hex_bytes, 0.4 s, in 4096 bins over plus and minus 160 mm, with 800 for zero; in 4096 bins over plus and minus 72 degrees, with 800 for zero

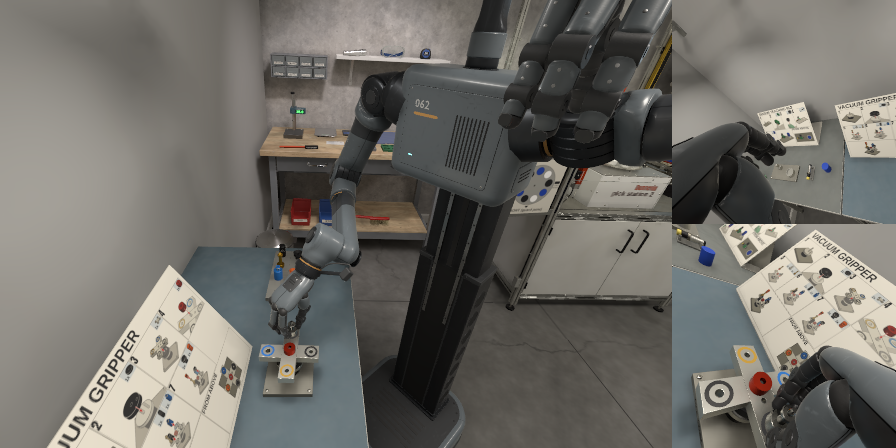R -80 606 527, -1 100 -6, -75 -5 -66, 16, tips 16 28 123, 25 61 125, 6 60 124, -14 43 56. L 178 40 265, 0 100 0, 74 0 67, 96, tips 17 13 122, 29 -106 123, 6 -107 125, -18 -107 121. Base. Camera 700, 2 51 86, 100 -4 0

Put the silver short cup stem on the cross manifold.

7FB8057E77D47C4CABFC0800800800800800800800800800800800800800800800800800800000800800800800800800800800800800800800800800800
